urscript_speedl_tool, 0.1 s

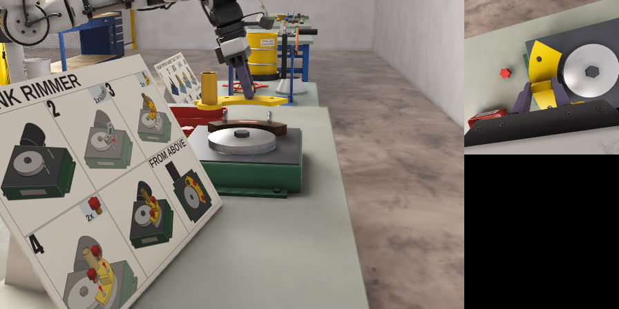R 38 217 1145, 30 95 -4, -13 0 -99, 38. Base. Camera 369, 0 31 95, 100 1 0

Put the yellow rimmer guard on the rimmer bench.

speedl(in_tool([0.055, -0.247, 0.005, 0.01, 0.16, -0.11]), a=5)
rq_move(255)
set_base([0.000, 0.000, 0.00])
